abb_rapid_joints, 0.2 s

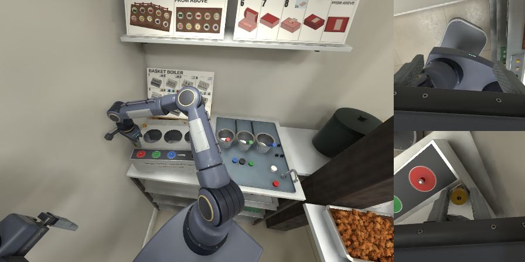R joints 18 56 45 75 -58 77 -65, 570 -166 159, 0 0 -100, 98 21 0, 33. L joints -42 -12 -4 114 -16 91 60, 251 157 381, 0 0 -100, 34 -94 0, 110. Torso joints 594. Base. Head -47 48. Camera 26 -58 766, 45 -49 -74, -73 -68 0
T_ROB_R: MoveAbsJ [17.8,55.6,45.0,75.0,-57.6,76.8,-65.2], vmax, fine, tool0;
T_ROB_R: g_MoveTo 32.8;
T_ROB_L: MoveAbsJ [-41.9,-11.7,-3.7,113.6,-16.4,90.6,59.7], vmax, fine, tool0;
T_ROB_L: g_MoveTo 110.0;
Set_torso [594.1];
Set_base [0.0,0.0,0.0];
Set_head [-47.0,48.1];

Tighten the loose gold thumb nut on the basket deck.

T_ROB_R: MoveAbsJ [19.9,57.0,49.1,75.5,-60.7,78.4,-92.6], vmax, fine, tool0;
T_ROB_R: g_MoveTo 13.8;
T_ROB_L: MoveAbsJ [-41.9,-11.7,-3.7,113.6,-16.4,90.5,59.7], vmax, fine, tool0;
